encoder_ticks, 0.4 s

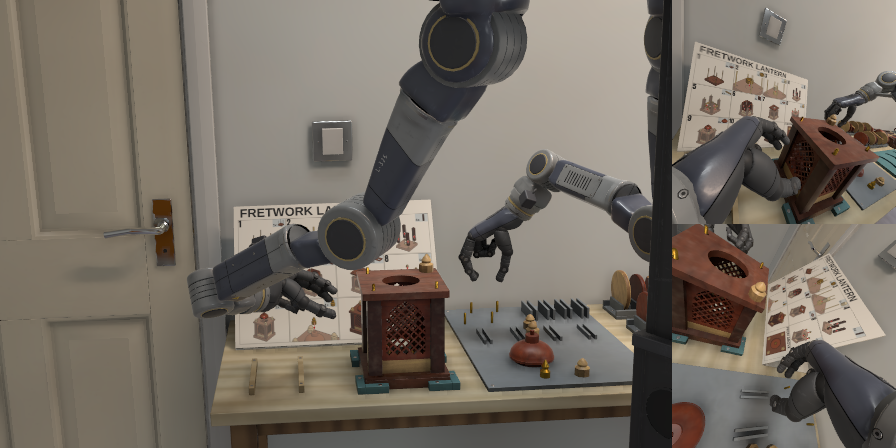R joints 24 10 -15 88 30 -72 -49, 483 -194 136, 0 0 -100, 80 60 0, 34, tips 15 22 124, 24 71 125, 6 72 125, -10 40 66, -21 40 60. L joints 22 38 8 23 65 -93 -60, 502 165 144, -35 -80 -49, -84 51 -22, 51, tips 15 -14 125, 24 -80 126, 6 -80 126, -10 -40 66, -21 -39 59. Torso joints 771. Base. Camera -661 887 581, 82 -53 -21, -54 -84 -3
2323,2162,1882,3047,2389,1228,1492,34,15,22,124,24,71,125,6,72,125,-10,40,66,-21,40,60,2299,2483,2139,2314,2789,986,1366,51,15,-14,125,24,-80,126,6,-80,126,-10,-40,66,-21,-39,59,771,0,0,2048

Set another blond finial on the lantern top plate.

2396,2246,1908,2886,2500,1133,1184,34,15,23,124,24,72,125,6,71,125,-10,40,66,-21,40,60,2299,2483,2139,2314,2789,986,1366,51,15,-14,125,24,-80,126,6,-80,126,-10,-40,66,-21,-39,59,771,0,0,2048
